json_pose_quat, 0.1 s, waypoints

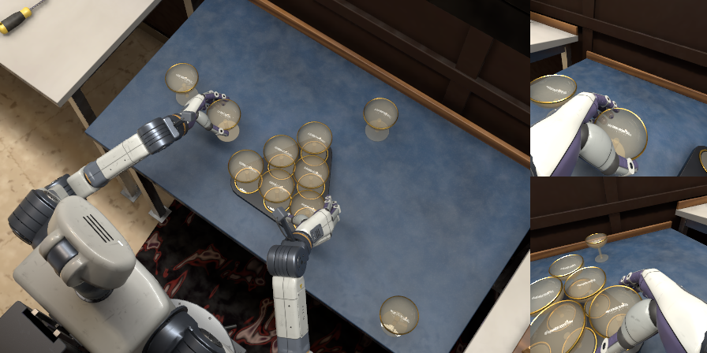R 520 -140 872, 33 59 -73, 87 -49 0, 96, tips 15 -12 123, 21 106 124, 4 106 125, -13 107 122, -27 101 104. L 582 193 857, 51 -55 -67, -73 -68 0, 80, tips 15 -1 124, 21 -97 125, 4 -93 126, -13 -89 121, -28 -91 109. Base. Camera 39 -521 2560, 26 28 -92, 65 -76 -5
{"right": {"position": [0.520, -0.140, 0.872], "rotation": [0.184, -0.804, -0.469, -0.315], "gripper": 0.096, "thumb": [0.015, -0.012, 0.123], "index": [0.021, 0.106, 0.124], "middle": [0.004, 0.106, 0.125], "ring": [-0.013, 0.107, 0.122], "little": [-0.027, 0.101, 0.104]}, "left": {"position": [0.582, 0.193, 0.857], "rotation": [0.164, 0.837, -0.364, 0.374], "gripper": 0.080, "thumb": [0.015, -0.001, 0.124], "index": [0.021, -0.097, 0.125], "middle": [0.004, -0.093, 0.126], "ring": [-0.013, -0.089, 0.121], "little": [-0.028, -0.091, 0.109]}, "base": [0.000, 0.000, 0.000]}

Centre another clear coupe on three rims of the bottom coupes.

{"right": {"position": [0.513, -0.156, 0.890], "thumb": [0.015, -0.013, 0.123], "little": [-0.027, 0.105, 0.102]}, "left": {"position": [0.584, 0.190, 0.876], "rotation": [0.164, 0.836, -0.368, 0.374], "gripper": 0.065, "thumb": [0.016, -0.014, 0.125], "index": [0.020, -0.086, 0.126], "middle": [0.004, -0.091, 0.126], "little": [-0.027, -0.090, 0.109]}, "base": [-0.001, 0.000, 0.000]}
